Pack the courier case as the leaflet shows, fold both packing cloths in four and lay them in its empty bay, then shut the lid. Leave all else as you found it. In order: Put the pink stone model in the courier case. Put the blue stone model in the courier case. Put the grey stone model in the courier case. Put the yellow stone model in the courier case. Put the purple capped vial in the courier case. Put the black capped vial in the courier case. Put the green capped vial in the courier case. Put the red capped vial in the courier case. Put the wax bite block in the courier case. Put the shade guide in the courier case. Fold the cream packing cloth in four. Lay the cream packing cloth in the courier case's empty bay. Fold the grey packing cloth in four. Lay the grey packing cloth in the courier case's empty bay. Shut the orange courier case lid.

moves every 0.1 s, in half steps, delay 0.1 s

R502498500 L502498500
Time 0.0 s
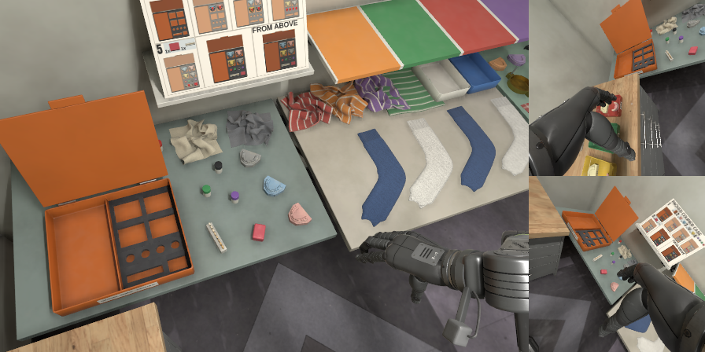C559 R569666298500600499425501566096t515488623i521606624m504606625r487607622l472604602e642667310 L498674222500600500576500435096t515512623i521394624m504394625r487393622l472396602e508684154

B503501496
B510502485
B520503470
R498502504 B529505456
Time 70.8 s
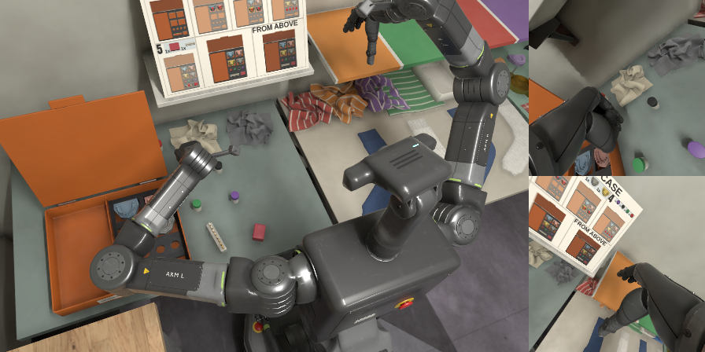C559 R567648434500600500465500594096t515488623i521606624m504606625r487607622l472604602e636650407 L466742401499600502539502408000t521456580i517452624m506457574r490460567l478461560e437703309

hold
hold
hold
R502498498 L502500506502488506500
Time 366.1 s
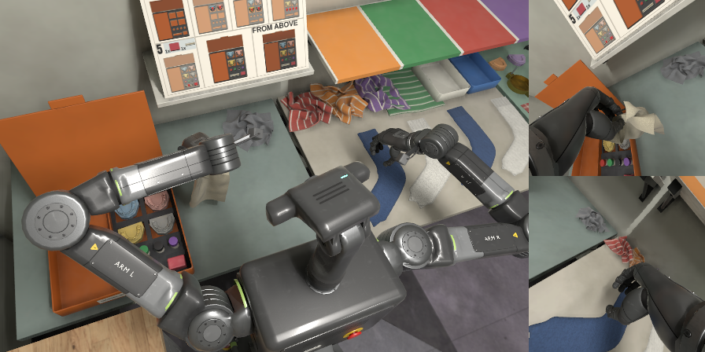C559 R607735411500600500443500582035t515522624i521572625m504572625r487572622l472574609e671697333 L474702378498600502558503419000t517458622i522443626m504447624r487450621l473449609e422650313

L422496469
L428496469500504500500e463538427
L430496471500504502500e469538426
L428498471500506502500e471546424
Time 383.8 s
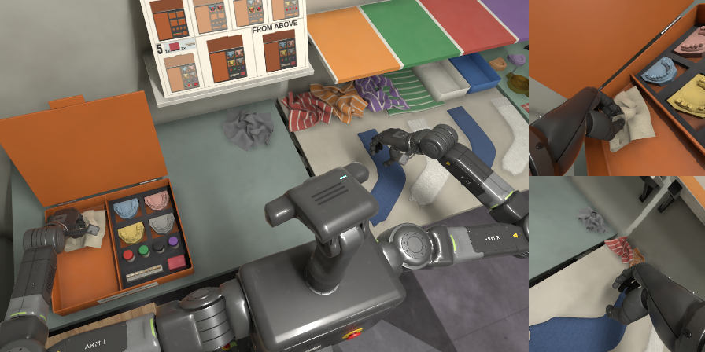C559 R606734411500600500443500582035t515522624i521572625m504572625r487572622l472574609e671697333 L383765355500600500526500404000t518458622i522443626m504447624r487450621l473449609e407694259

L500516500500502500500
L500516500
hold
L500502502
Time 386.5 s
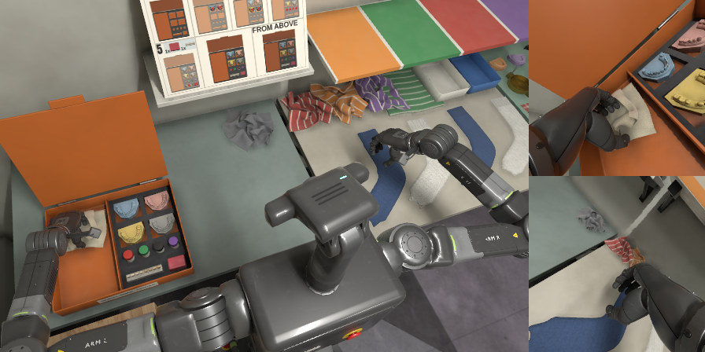C559 R606734411500600500443500582035t515522624i521572625m504572625r487572622l472574609e671697333 L383768354500600500525500403054t515488624i521419625m504419625r488419622l472416609e407695260

hold
L502502500496500500500
L502504500492500499500
L504504500492500499500
L508502503494500498500
L512502503
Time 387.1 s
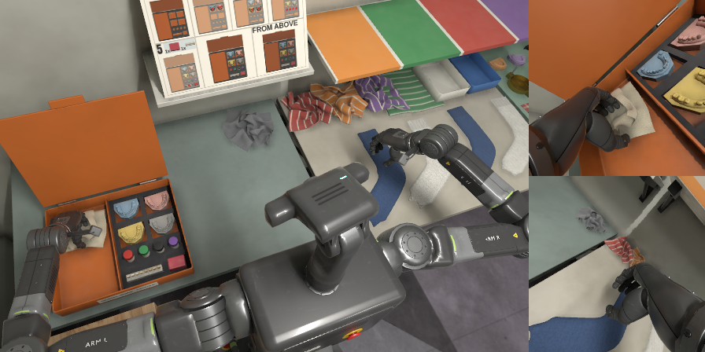C559 R606734411500600500443500582035t515522624i521572625m504572625r487572622l472574609e671697333 L384769354500600496526496403054t515488624i521418625m504419625r488419622l472416609e407696260

L514502503
L516500505
L516500505
L516500507
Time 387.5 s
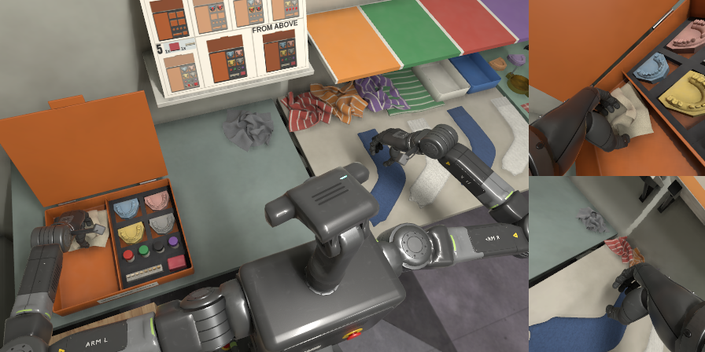C559 R606734411500600500443500582035t515522624i521572625m504572625r487572622l472574609e671697333 L387769354501600495526495403054t515488624i521418625m504419625r488419622l472416609e406697261

L516500505
L518500507i500501500
L516500507
L516500507
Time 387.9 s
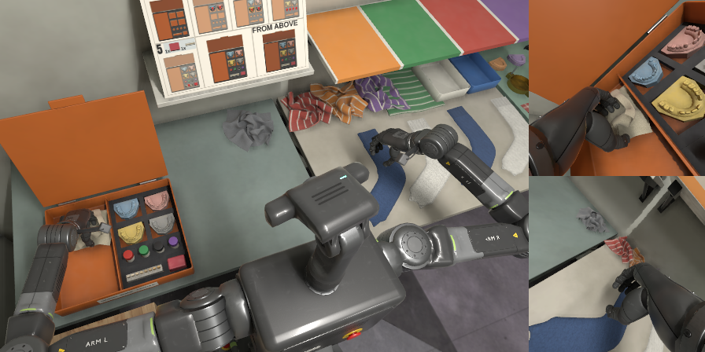C559 R606734411500600500443500582035t515522624i521572625m504572625r487572622l472574609e671697333 L390769355501600495526495403054t515488624i521419625m504419625r488419622l472416609e406697261

L516500505
L516500505
L514500505
L510500503i501500500
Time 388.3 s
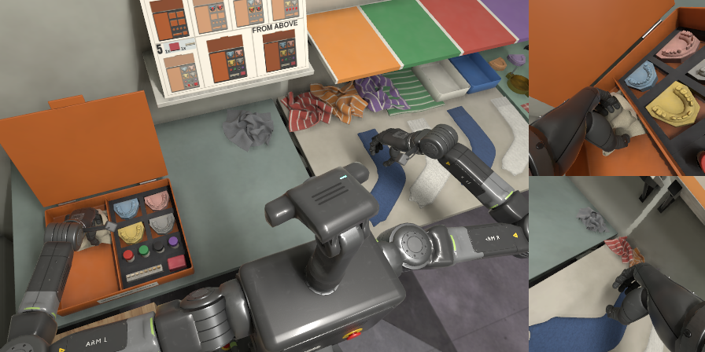C559 R606734411500600500443500582035t515522624i521572625m504572625r487572622l472574609e671697333 L393769357501600495526495403053t515488624i521419625m504419625r488419622l472416609e406697261

hold
Li500499500
hold
hold
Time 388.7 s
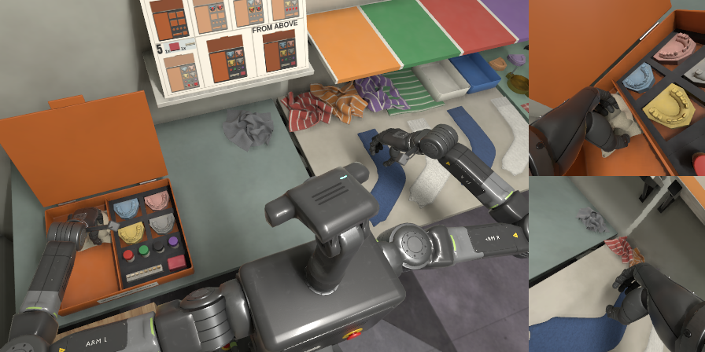C559 R606734411500600500443500582035t515522624i521572625m504572625r487572622l472574609e671697333 L395769357501600495525495403054t515488624i521419625m504419625r488419622l472416609e406697261

hold
Lm501499500
L500502500
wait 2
L496500500
L492498497
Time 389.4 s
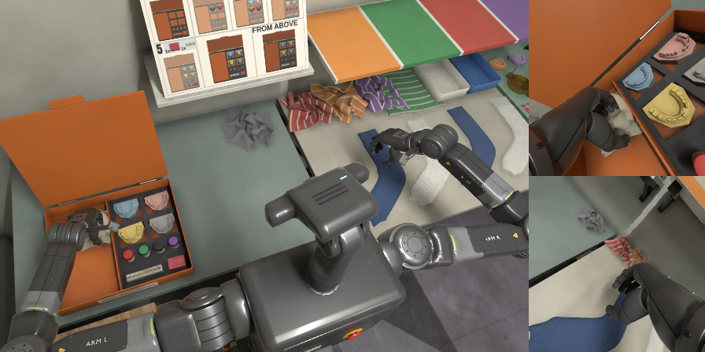C559 R606734411500600500443500582035t515522624i521572625m504572625r487572622l472574609e671697333 L394769357501600495525495403054t515488624i521418625m504418625r488419622l472416609e406697261

L488494497i500501500m500500501
L488492497
L488486497
L490480497m500501500
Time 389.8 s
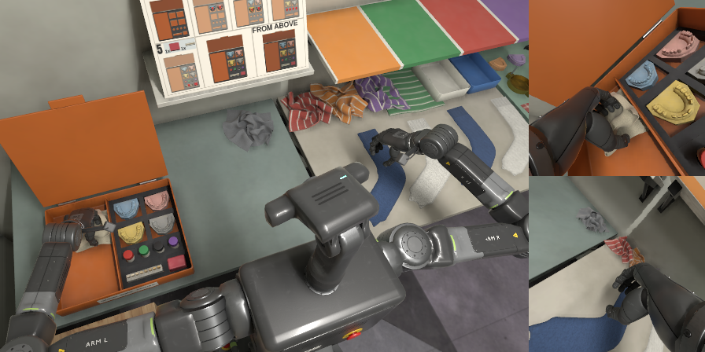C559 R606734411500600500443500582035t515522624i521572625m504572625r487572622l472574609e671697333 L392768356501600495525494403054t515488624i521419625m504418626r488419622l472416609e407697261

L488476497
L486476497
L480476493
L479474491502500500500
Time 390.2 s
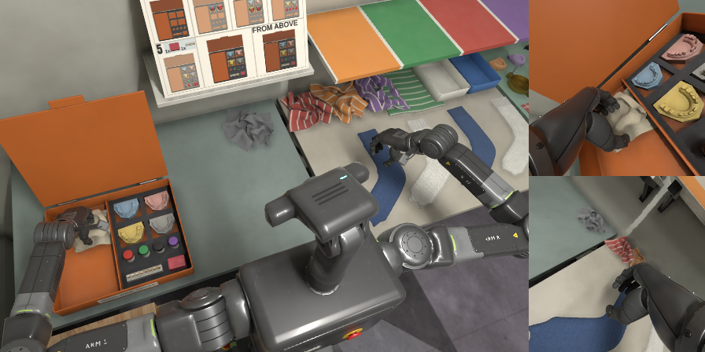C559 R606734411500600500443500582035t515522624i521572625m504572625r487572622l472574609e671697333 L390763355501600495525495403054t515488624i521419625m504419626r488419622l472416609e407694259

L475472488
L471472486504500502500
L467472486504500502500
L467472486504500500500
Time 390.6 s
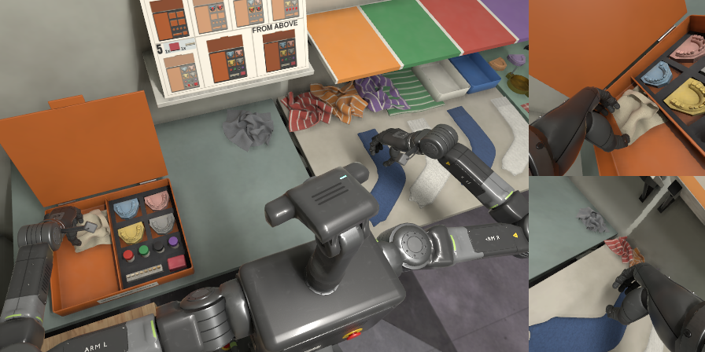C559 R606734411500600500443500582035t515522624i521572625m504572625r487572622l472574609e671697333 L384757352500600497525497403054t515488624i521419625m504419626r488419622l472416609e408690257

L469474486504500500500
L469478486
L481486491
hold
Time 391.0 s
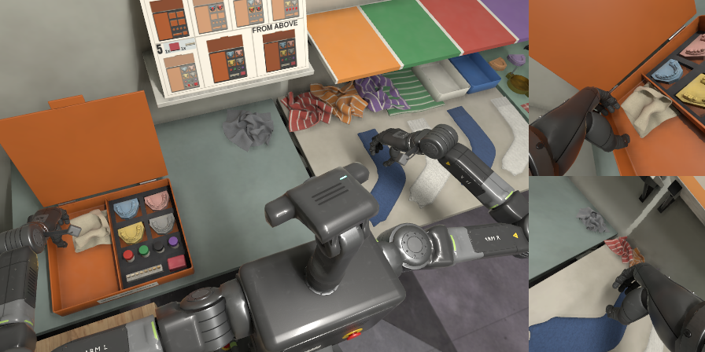C559 R606734411500600500443500582035t515522624i521572625m504572625r487572622l472574609e671697333 L377752349500600499525499403054t515488624i521419625m504419626r488419622l472416609e409687255

hold
hold
L511510511500490500500t500499500m500501499r500503500l500504500
L525520522500480500500t500494500i500503500m500502499
L532524526500474500500t500498500i500502500m500503500r500502500l500502500
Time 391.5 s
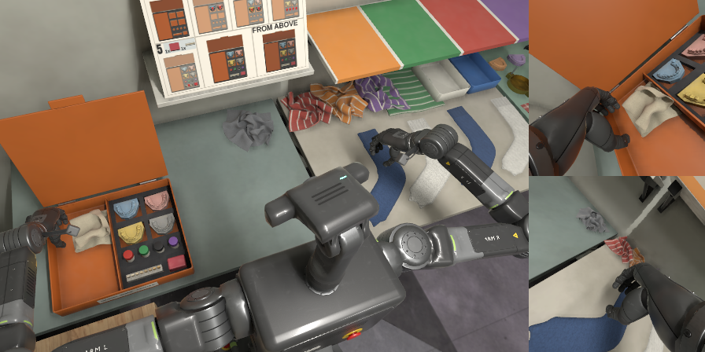C559 R606734411500600500443500582035t515522624i521572625m504572625r487572622l472574609e671697333 L378753349500600499528499404053t515488624i521419625m504419626r488419622l472417609e409687255

L530522526502474502500t500496500i500502500m500501500r500501500l500501500
L530522526502474502500t500490499i500506500m500504500
L532524524500474500500t500498500i500502500m500501500
L530524524500476500500t500492499i500505500m500503500
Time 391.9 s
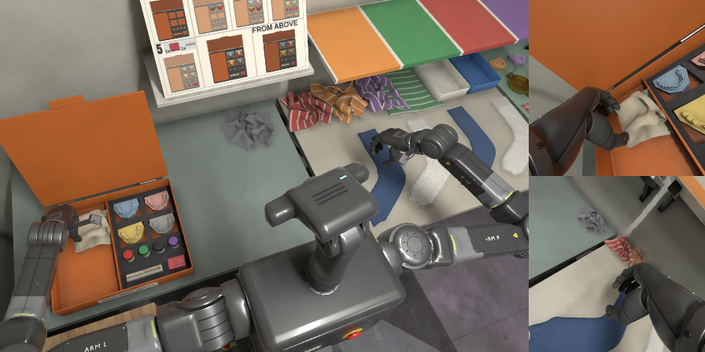C559 R606734411500600500443500582035t515522624i521572625m504572625r487572622l472574609e671697333 L384758354499600500546500411045t515482624i521422625m505422625r488421622l472420609e407691257

L527522522500478500500t500505500i500498500m499500500
L519520517
L509516511500496500500
L506516506m500499500
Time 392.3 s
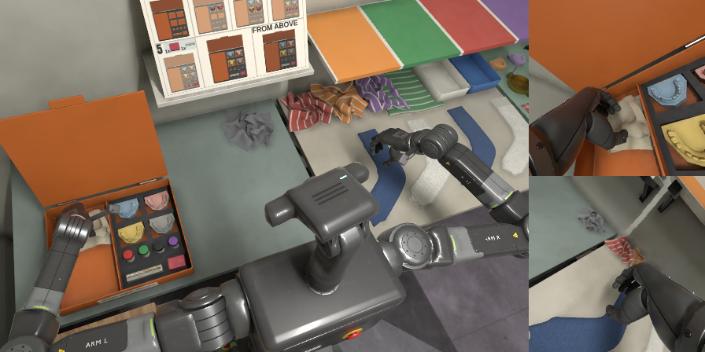C559 R606735411500600500443500582035t515522624i521572625m504572625r487572622l472574609e671697333 L390763359499600500558500419042t515481624i521424625m504423625r488422622l472420609e406697261

L506514506
L504512504
L502510502
L500510500
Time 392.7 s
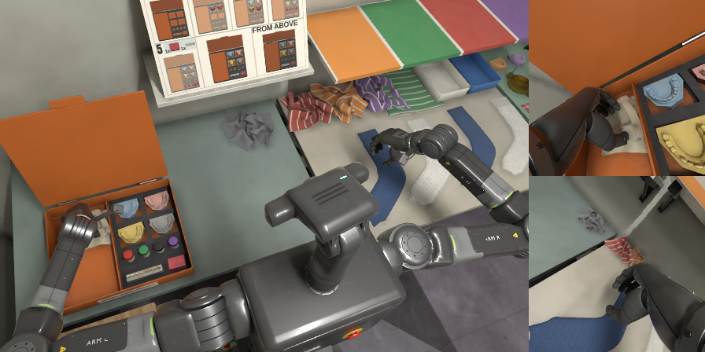C559 R606734411500600500443500582035t515522624i521572625m504572625r487572622l472574609e671697333 L391766360499600500558500419045t515483624i521423625m504423625r488422622l472420609e406700263

L500510500
L502508502
L502508502
L500508502
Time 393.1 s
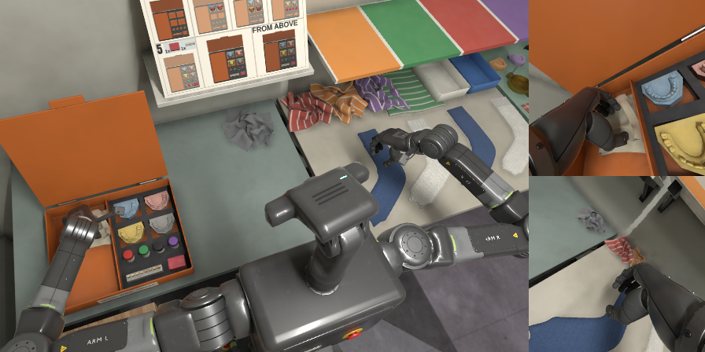C559 R606734411500600500443500582035t515522624i521572625m504572625r487572622l472574609e671697333 L391768360499600500558500419045t515483624i521423625m504422625r488422622l472420609e406700263

L500508502t500500501
hold
L500506500t500500501
L500506500
Lt500501500
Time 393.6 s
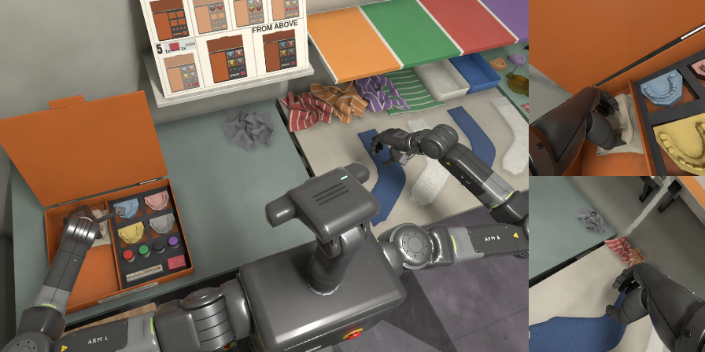C559 R606735411500600500443500582035t515522624i521572625m504572625r487572622l472574609e671697333 L391769360499600500558500419045t515483625i521423625m504422625r488422622l472420609e406701263

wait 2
L500504500
L498502500
L492500499t501501500
L488500497
L486502495t500501500
L486502493
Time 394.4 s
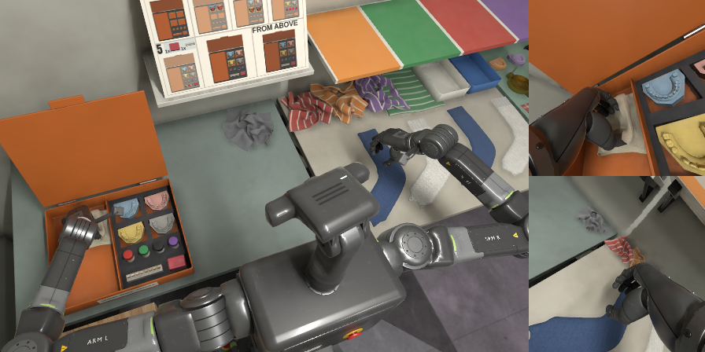C559 R606735411500600500443500582035t515522624i521572625m504572625r487572622l472574609e671697333 L390769359499600500558500419046t516484625i521423625m504422625r488422622l472420609e406701263

L486502495
L486502495t499500500
L486502497
L488502497
